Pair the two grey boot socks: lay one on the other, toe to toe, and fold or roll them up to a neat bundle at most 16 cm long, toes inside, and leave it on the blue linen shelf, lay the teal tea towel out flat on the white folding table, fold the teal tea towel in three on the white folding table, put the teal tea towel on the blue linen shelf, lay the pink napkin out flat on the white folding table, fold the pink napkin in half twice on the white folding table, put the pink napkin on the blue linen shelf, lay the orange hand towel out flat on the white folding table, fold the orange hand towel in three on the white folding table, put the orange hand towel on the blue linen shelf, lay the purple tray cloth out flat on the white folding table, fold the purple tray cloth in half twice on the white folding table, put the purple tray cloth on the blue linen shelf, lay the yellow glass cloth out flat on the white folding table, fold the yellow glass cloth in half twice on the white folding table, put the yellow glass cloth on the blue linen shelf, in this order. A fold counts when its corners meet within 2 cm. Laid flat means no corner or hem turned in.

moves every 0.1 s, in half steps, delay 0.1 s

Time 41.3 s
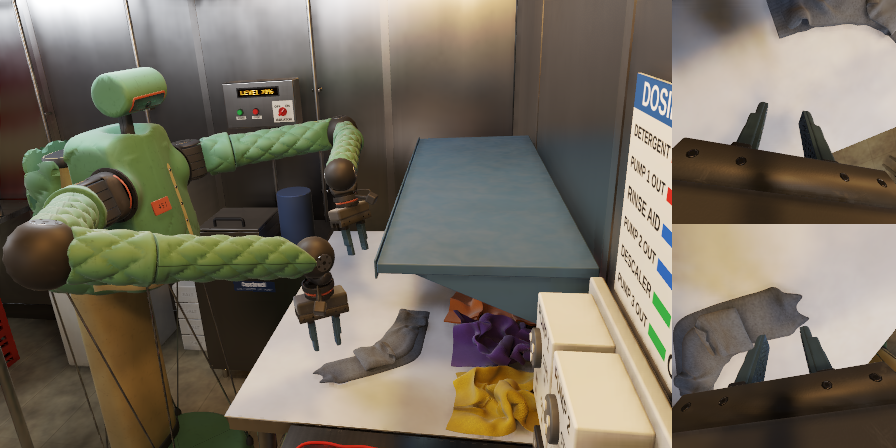C520 R480665514505600502404505472040e369574459 L504644597516597481425500434040e495584734

R487502497
R496498502500500500500
hold
hold
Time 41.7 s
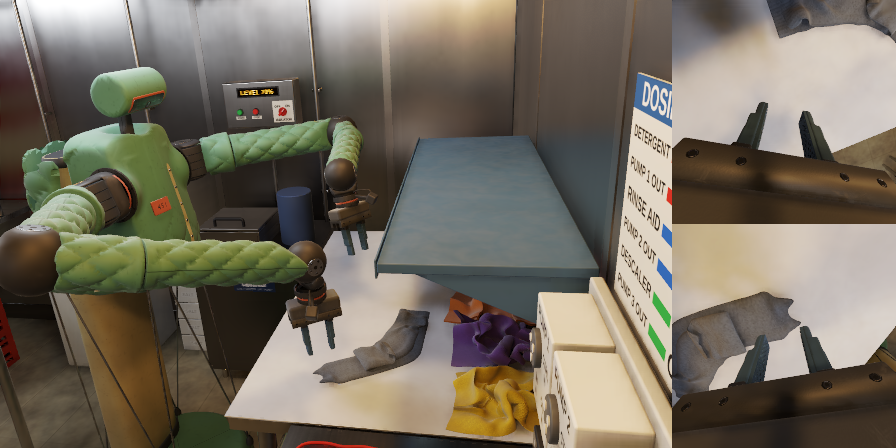C520 R478666513506600502404507472040e365575458 L504644597516597481425499434040e495584734

R499502502498498499500
R500508500496498499503
R503518497491498498500
R507528495488498498496e535500509
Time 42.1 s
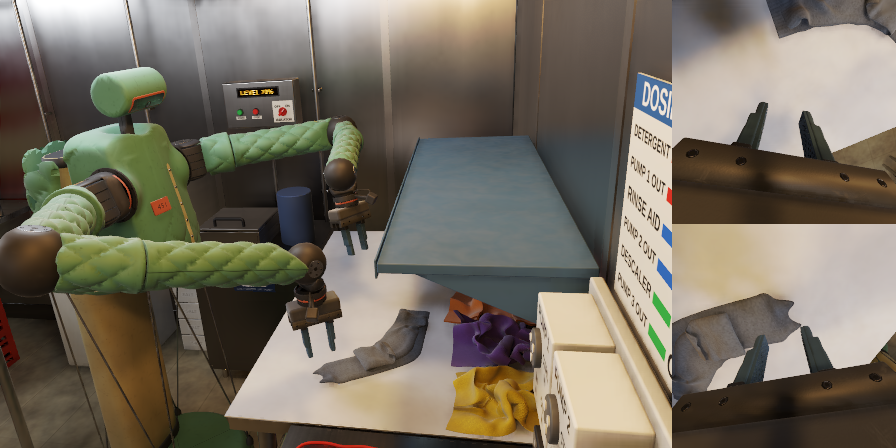C520 R478668513507600500405507471043e365576458 L504644597516597482425500434040e495584734

R507532495487498497500
R508532497487498497495
R504532495487498497500
R505528497487498497500
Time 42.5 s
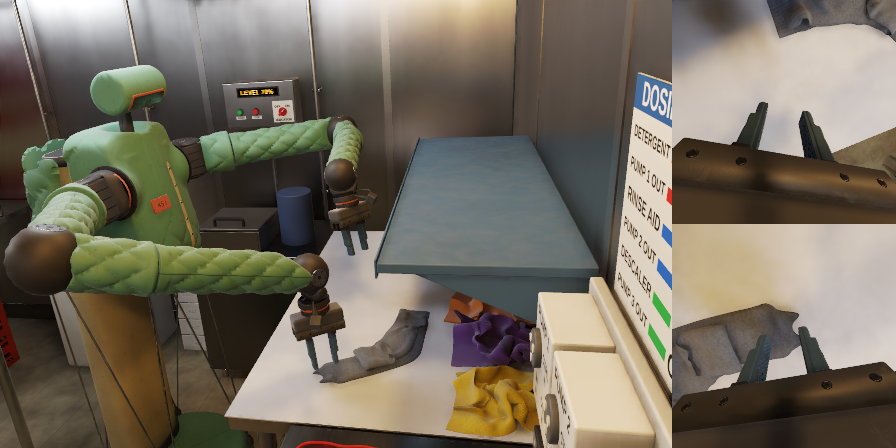C520 R480676511509599491405505469036e370576459 L504644597516597482425500434040e495584734

R504520498491498498500
R503512500494498498500
R500504500
hold
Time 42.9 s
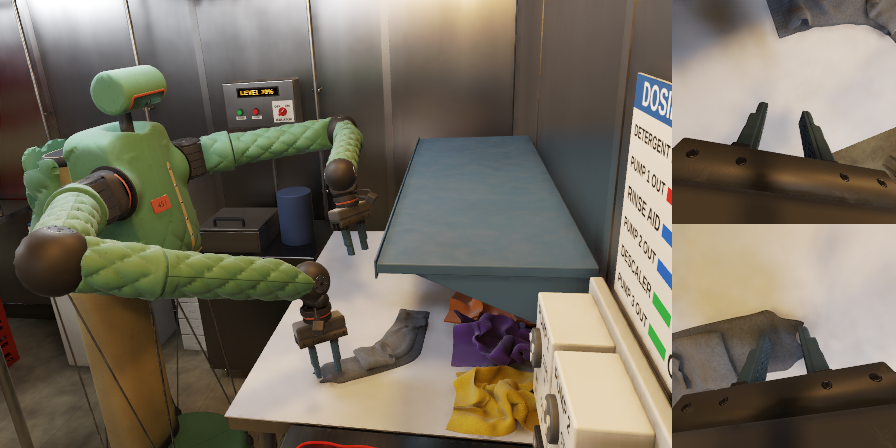C520 R481680510511598485406505467036e373577460 L504644597516597482425500434040e495584734

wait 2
R499498502
R499500502
R499502502
R499502502
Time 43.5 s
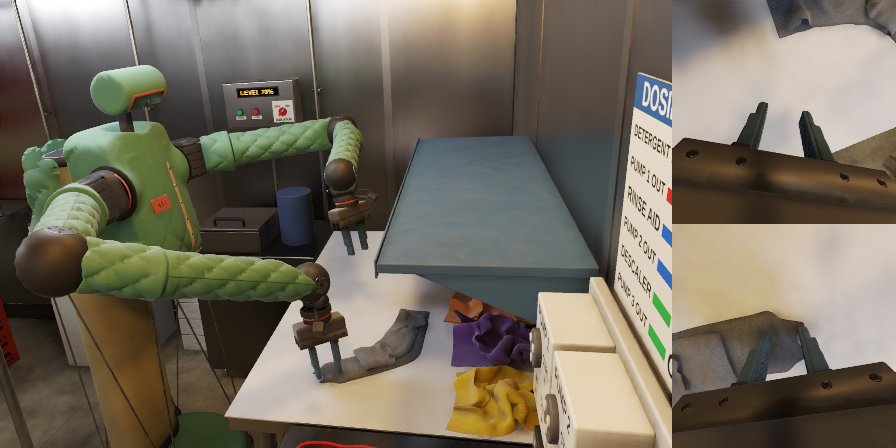C520 R481680510511598485406505467036e373577460 L504644597516597482425500434040e495584734

R499502502
R499502502
R499502502
hold
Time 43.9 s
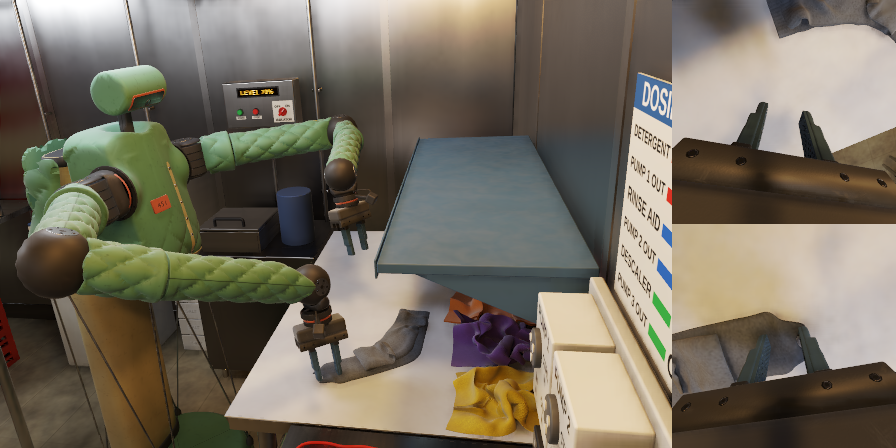C520 R481681510511598485406505467036e373578460 L504644597516597482425500434040e495584734

R500502500500500500492
R502502501
R503502503500500500490
R506502502
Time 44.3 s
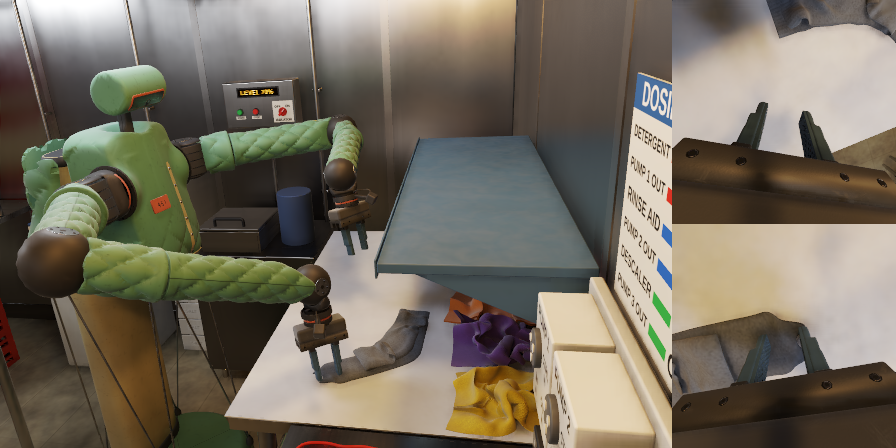C520 R481682510510598485406505467037e374578460 L504644597516597481425500434040e495584734

R506500502500500500492
R505502504
R503502505498502499496
R503500505
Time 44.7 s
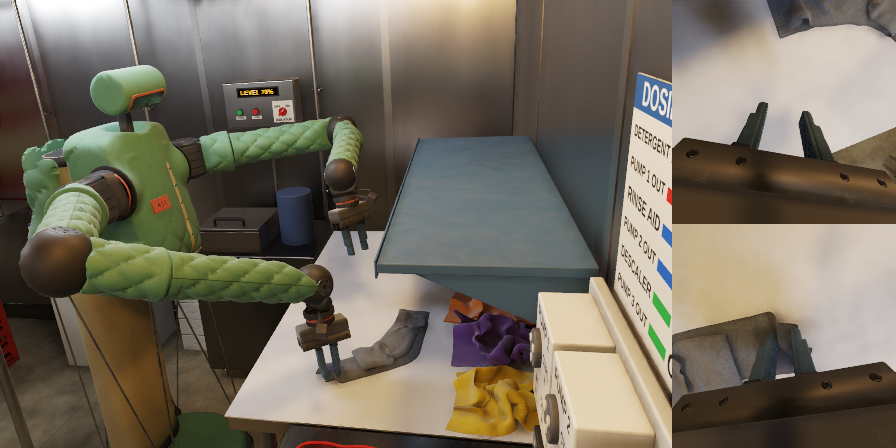C520 R483682510510598486406505467018e375578460 L504644597516597482425500434040e495584734

R503502503499500502495
R505502504
R503502505500500500497
R503500505
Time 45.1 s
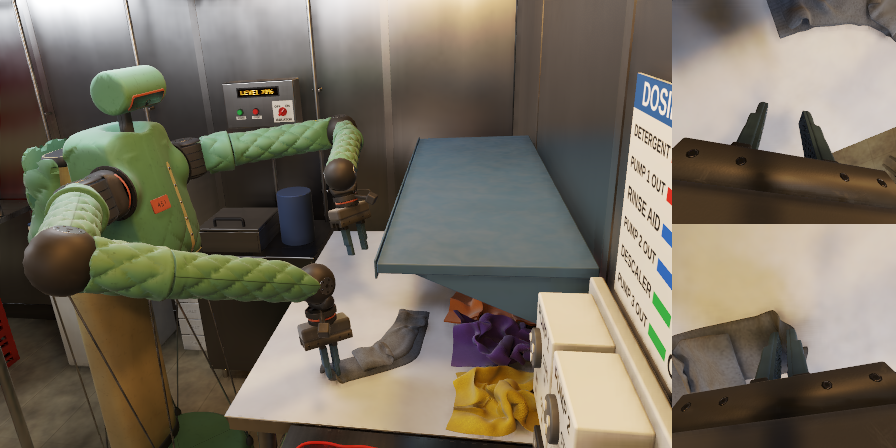C520 R484681511510598485406505468009e376578461 L504644597516597482425500434040e495584734

R503502503
R505502504
hold
R500500503
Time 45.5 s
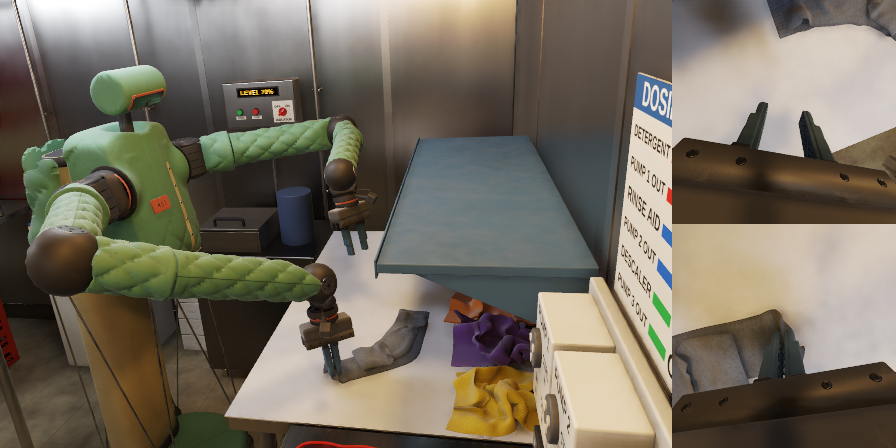C520 R485681511510598485405505468004e377578461 L504644597516597482425500434040e495584734

hold
R499502502
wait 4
R500494503
R505490504497500500500
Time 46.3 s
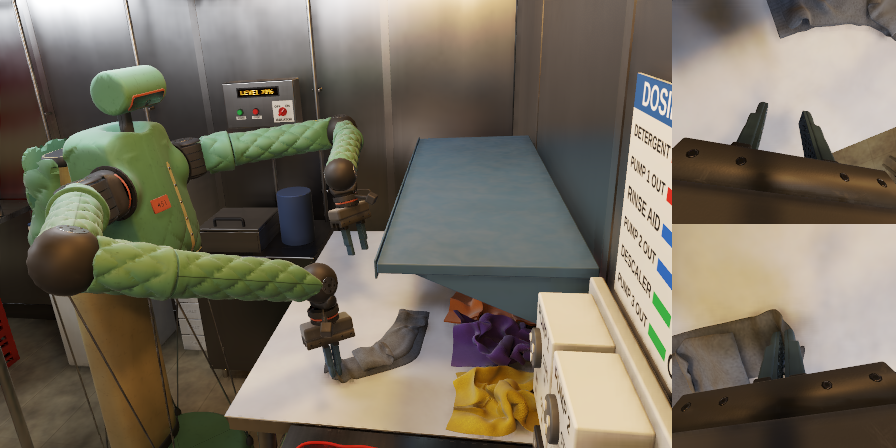C520 R485681511511598485405505468004e377578461 L504644597516597482425500434040e495584734

R509480505
R509472508496500502500
R511468509494500500500
R515470510494500500500 L497496503
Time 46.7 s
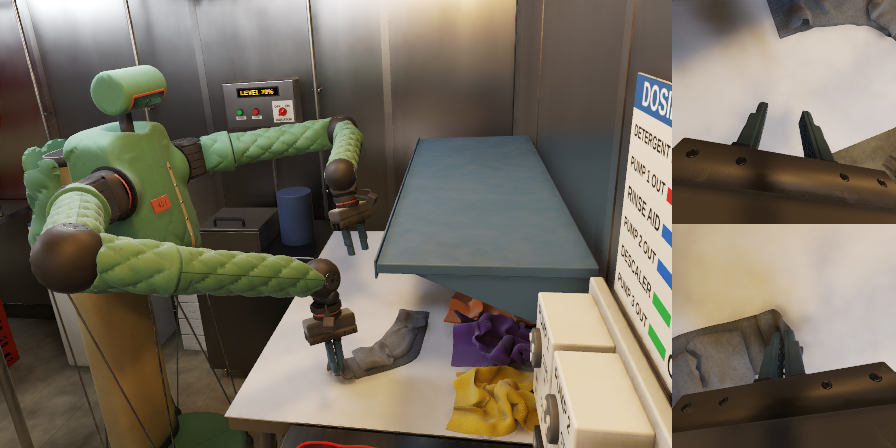C520 R487678512510598484405504468004e379577462 L504644597516597482425500434040e495584734

R519474511495500503500
R525474514495500503500
R533476517495500503500
R538476520494500500500
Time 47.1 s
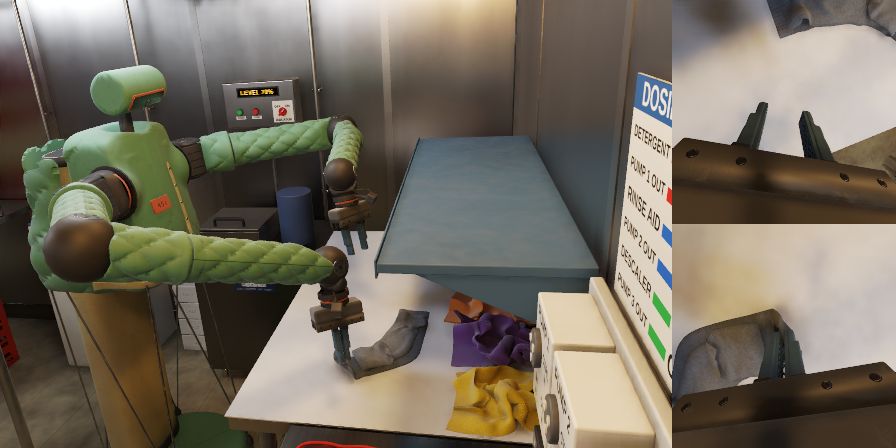C520 R491673514508598480405501468004e384574465 L504644597516597482425500434040e495584734

R540482518496502502500e558492531
R537488518
R538496517498500499500
R537506516
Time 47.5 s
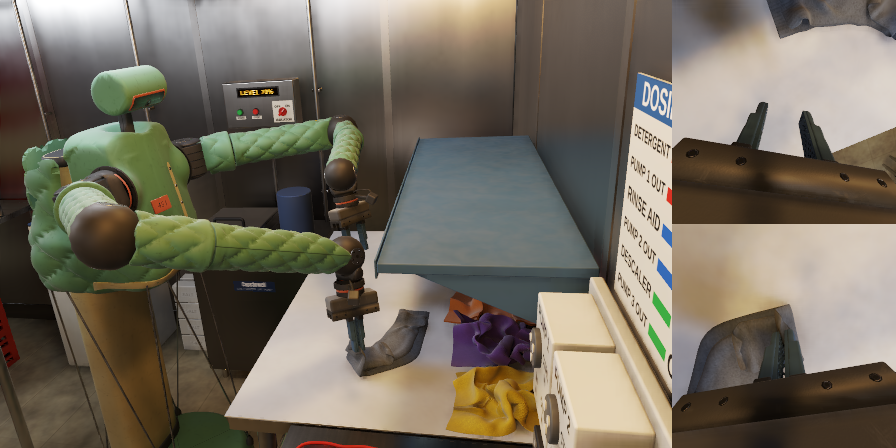C520 R500670517507597477405499469004e393571470 L504644597516597482425500434040e495584734

R534510516
R528512516
R522514514
R518514510
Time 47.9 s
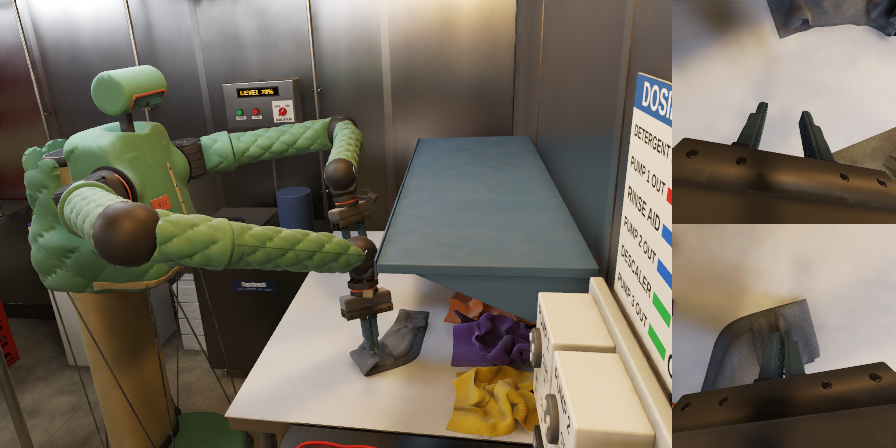C520 R508672520507597477405500468004e400573474 L504644597516597482425500434040e495584734

R515514510
R513516509
R510512506
R506508505
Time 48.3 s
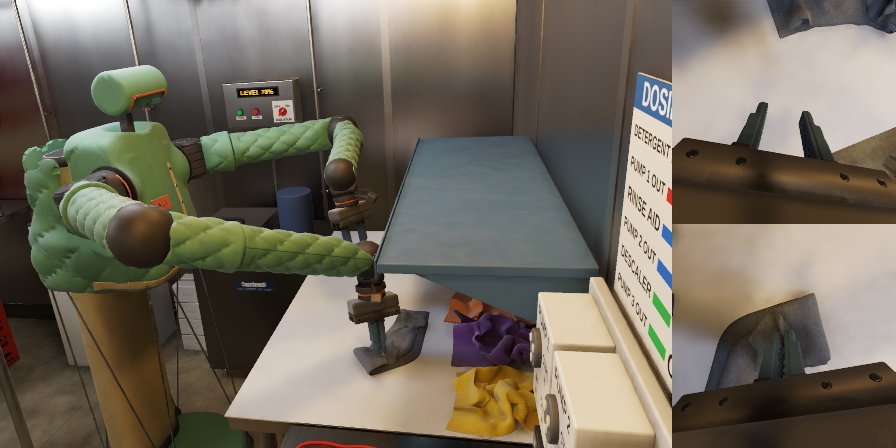C520 R512676522507597477405500468004e405575476 L504644597516597482425500434040e495584734

hold
hold
hold
hold
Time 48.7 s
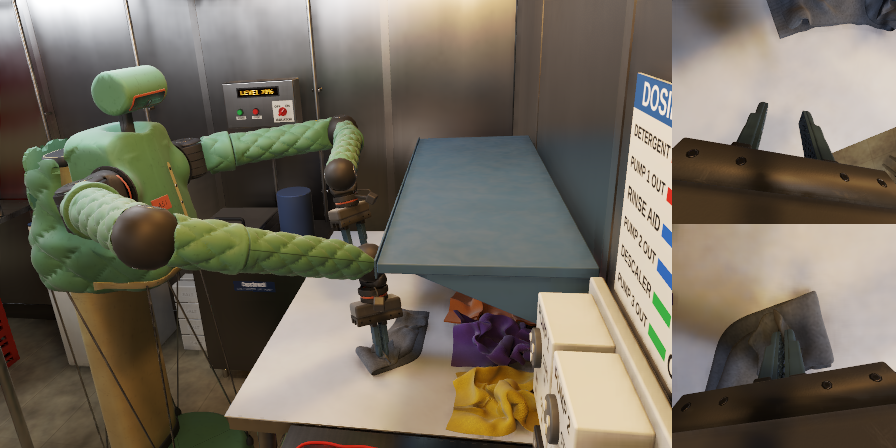C520 R513678522508597477405500468004e406576477 L504644597516597482425500434040e495584734

R502496504500500500505
R505496504500500500519
R509494505
R510494506500500500525
R512494505
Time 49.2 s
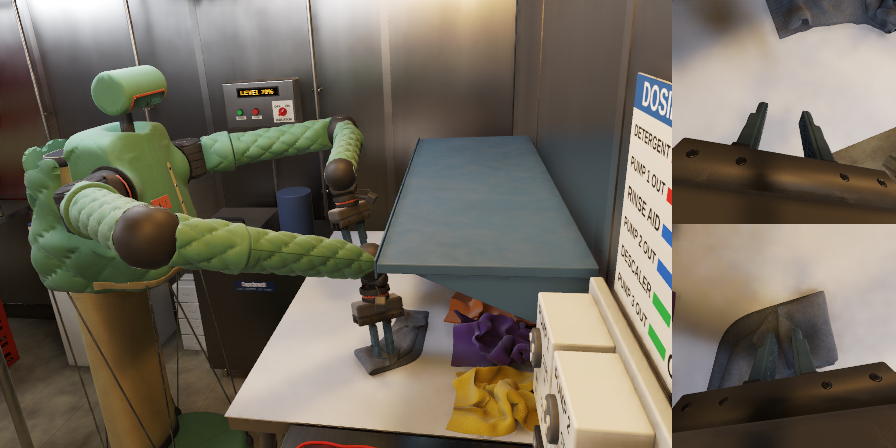C520 R514678523508597477405500468023e407576477 L504644597516597482425500434040e495584734

R512494505500500500504e527506518
R516494509
R519496511
R522500511
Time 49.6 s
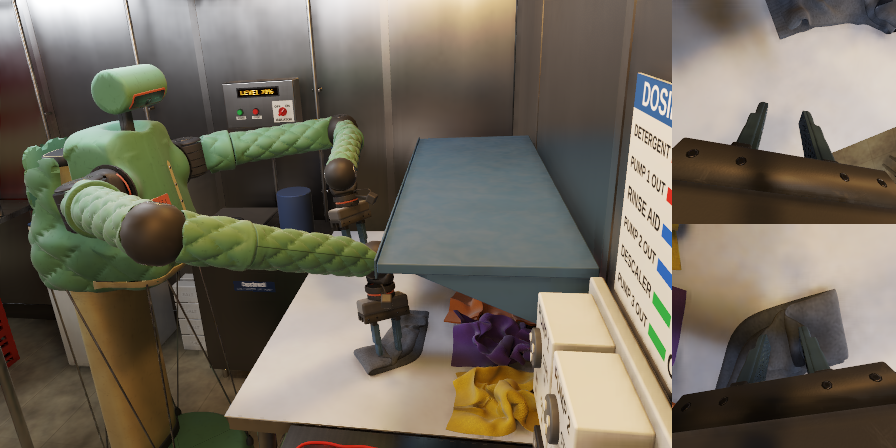C520 R517677524507597477405500468037e409575479 L504644597516597482425500434040e495583734

R524498512497500500503
R519496511496500499500
R515494510494500498500
R507488504494500495500
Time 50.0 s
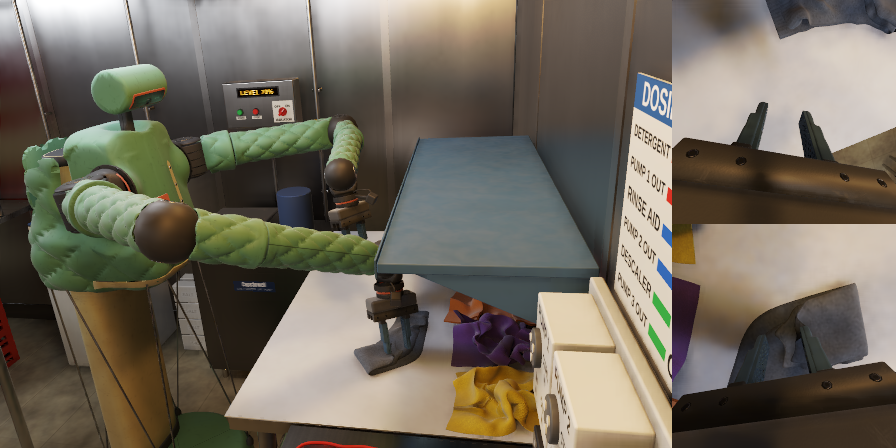C520 R522678526507597476405499468040e414576483 L504644597516597482425500434040e495583734

R500482500491498492500
R491474498488498490500
R487468497488498490500
R479466497494498492500
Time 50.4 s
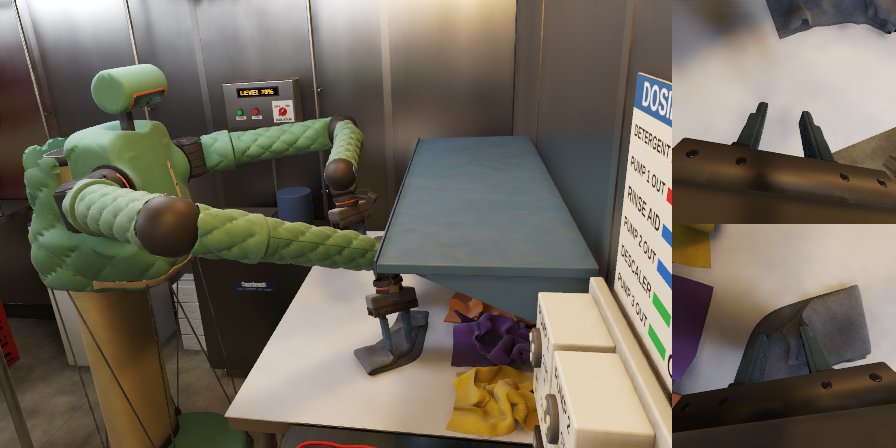C520 R523675526512594470405502467040e414573483 L504644597516597481425500434040e495583734

R469468497498498496500e484488491
R452470498501498498500
R440470499504500498500
R437476496
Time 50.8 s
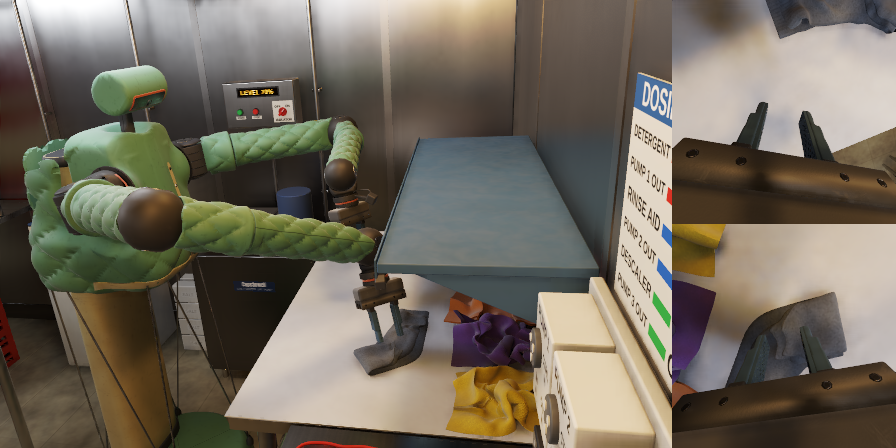C520 R516668525517593467406505466040e407569479 L504644597516597481425499434040e495584734

R439482495504500501500
R444490492507500504500
R448492487512500505500e464508477
R451492487515500505500
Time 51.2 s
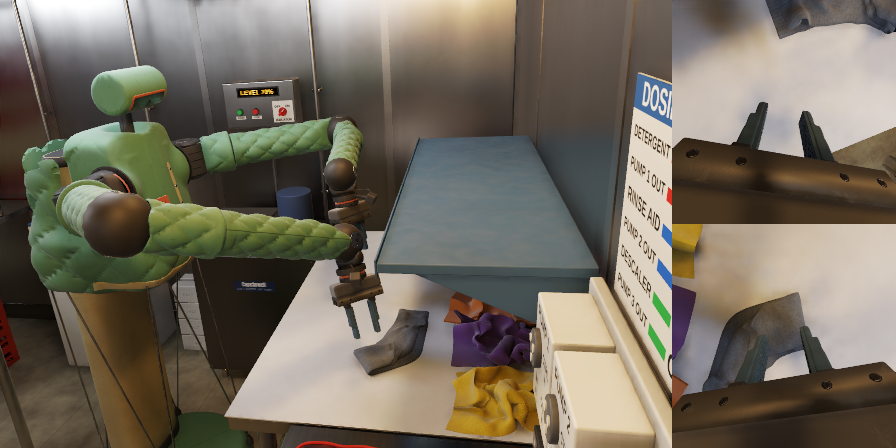C520 R503665523517594471406506466040e396568472 L504644597516597481425500434040e495584734

R455490488515500505500
R462492489512500505500
R477492493507500504500
R488496498
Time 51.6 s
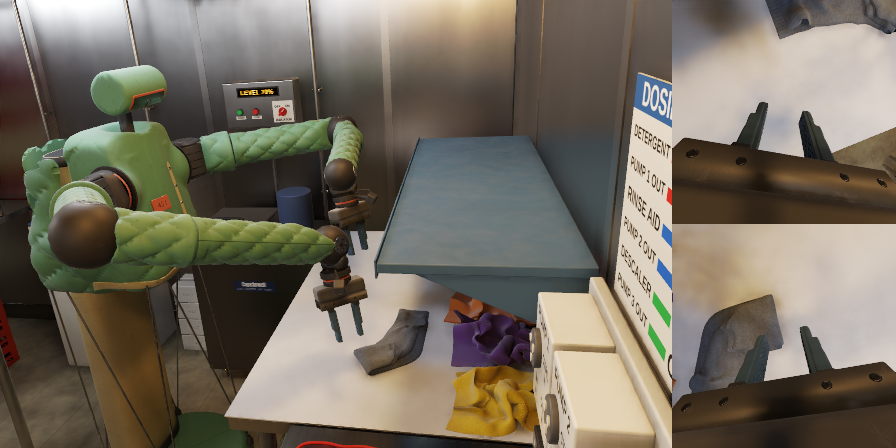C520 R494664520514597481406507467040e384569466 L504644597516597482425500434040e495584734

R496498502502500501500
R497498503
hold
hold
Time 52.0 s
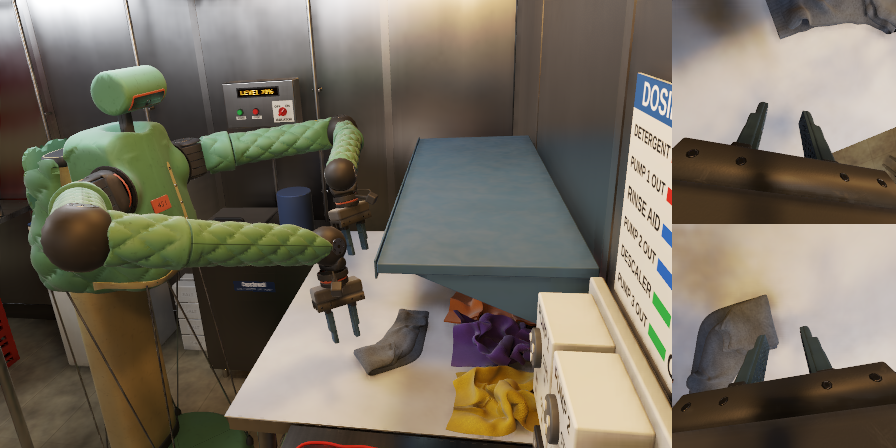C520 R493664519513598483406506467040e383570465 L504644597516597481425499434040e495584734

R503500503498500499500
R509506502500500497504
R517514501498500496500
R524520502497500495500
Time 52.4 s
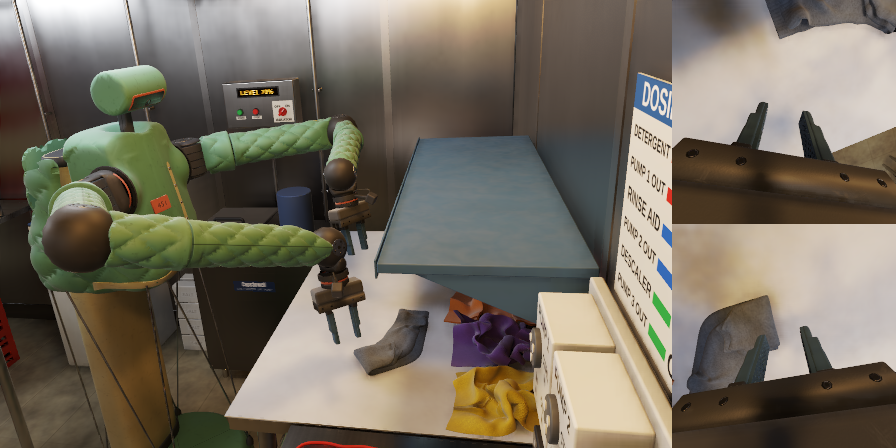C520 R493665519514598483406507467040e383570465 L504644597516597482425500434040e495584734

R530526502497498492500
R528526501497498492500
R523524501498500493500e532514514
R517526501498500493500
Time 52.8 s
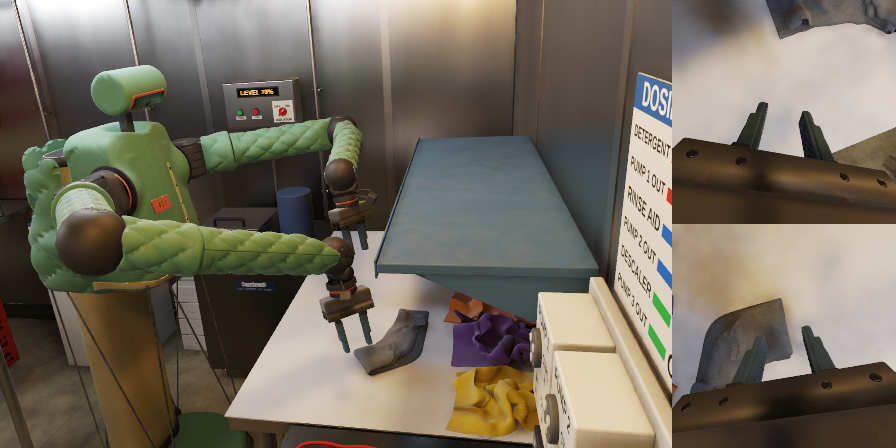C520 R500670519518596481407511466044e388573467 L504644597516597482425500434040e495584734

R512528502498498493503
R507528504498498493500
R503522503
R502516504498498496495
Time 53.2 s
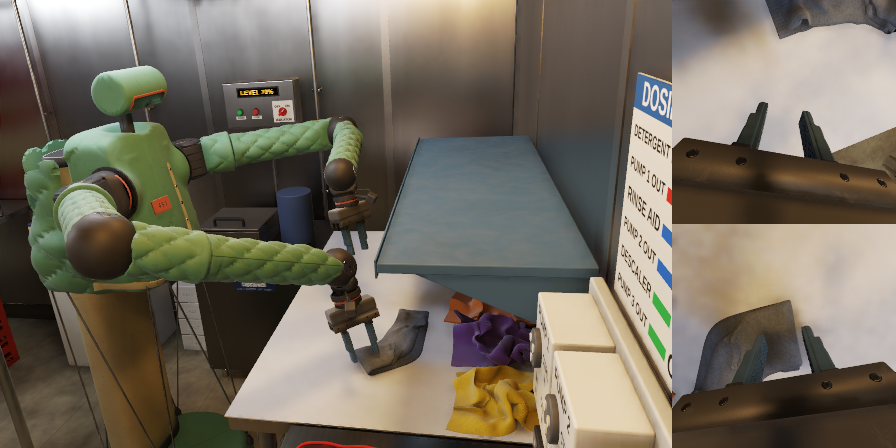C520 R503677519523595480407515465047e390575468 L504644597516597481425500434040e495584734

R499508504
hold
R499496502500500500505
hold
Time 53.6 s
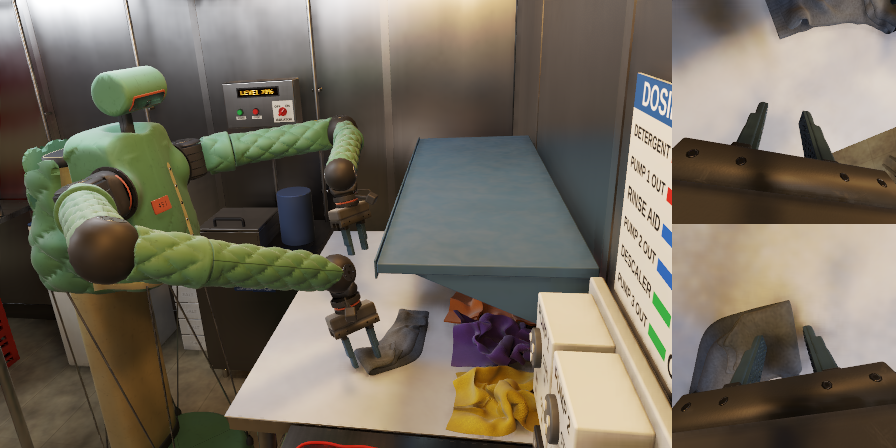C520 R503680519525595479408516464047e391577468 L504644597516597482425500434040e495584734

hold
hold
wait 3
R497498503
R499500502
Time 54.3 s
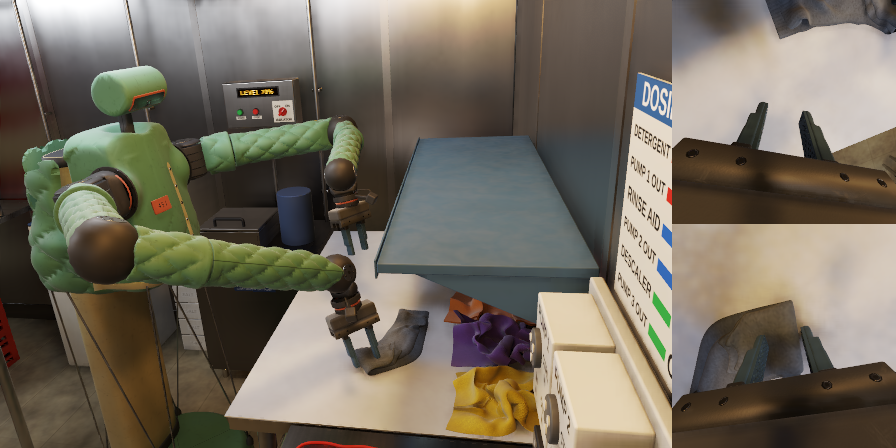C520 R503680519525595480408516464042e391577468 L504644597516597482425500434040e495584734

R499502502
R502502501
R502502501
hold
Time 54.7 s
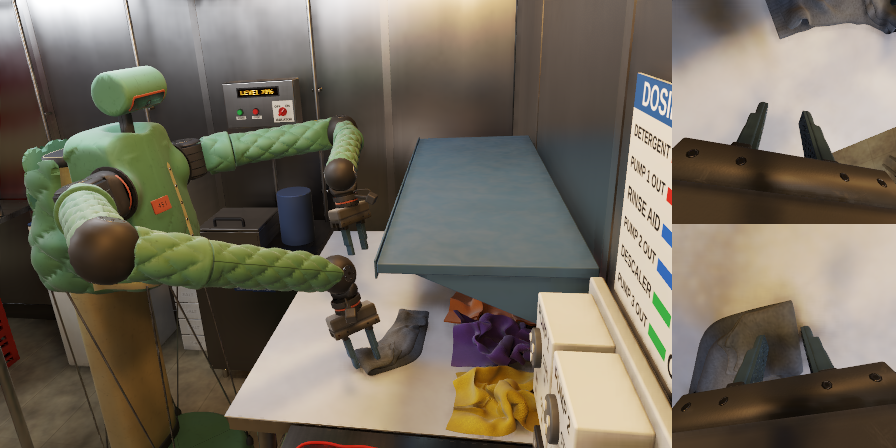C520 R503680519525595480408516464042e391577468 L504644597516597482425500434040e495584734

hold
R499502502500500500494
R502502501
R503502503501500498488
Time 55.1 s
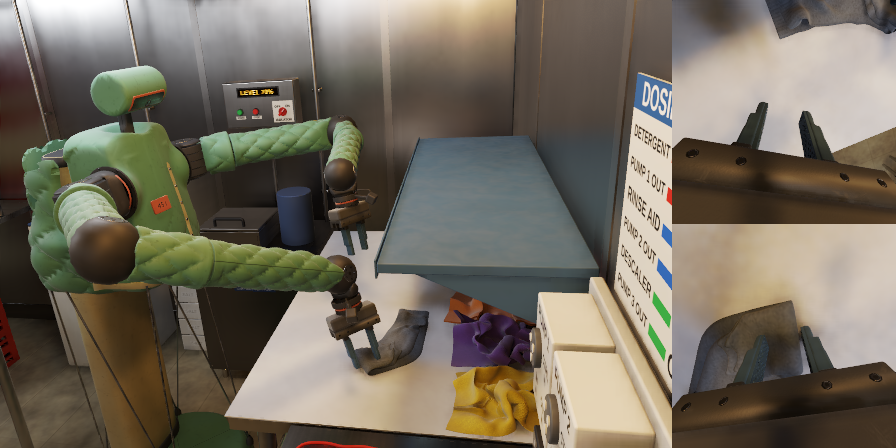C520 R504680519524595480408516464036e391577468 L504644597516597482425500434040e495584734

R503500503
R503500503498500499490
R503500503498500499490
R502502504500500500497
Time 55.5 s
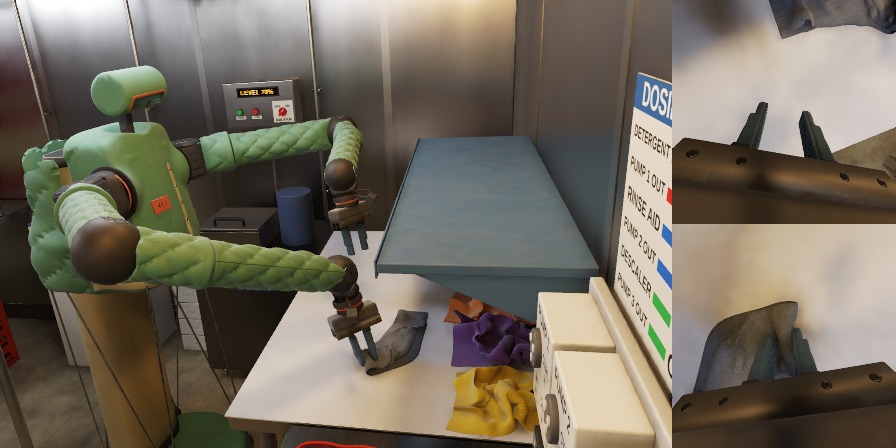C520 R505680519525595480408517464020e392578468 L504644597516597482425500434040e495584734

R502502504
R503502503499500502492
hold
R500502503500500500497
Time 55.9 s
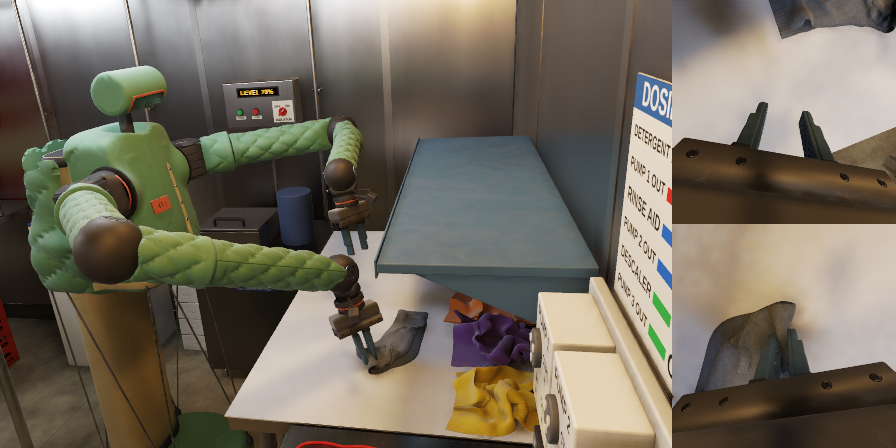C520 R505680520525595480408517464010e393578468 L504644597516597482425500434040e495584734

R502502501
R503502503
hold
R503502503
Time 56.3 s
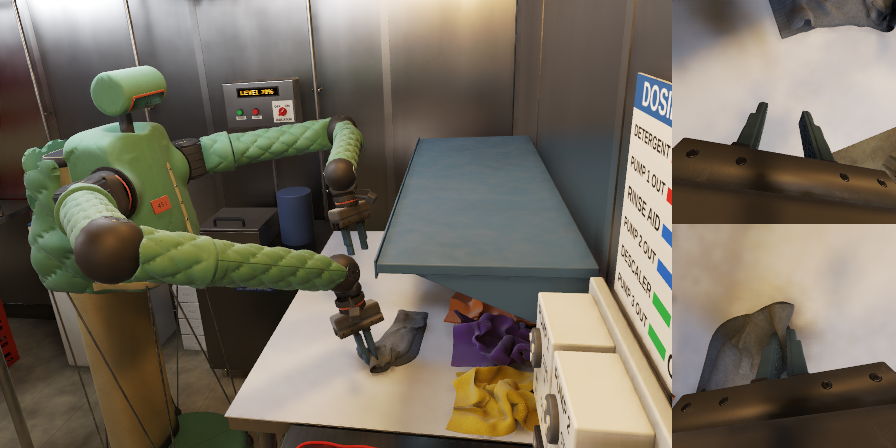C520 R506680520525595480408517464008e393578469 L504644597516597482425500434040e495584734

hold
hold
R499500502
hold
R499502502
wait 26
R500494503499498502500
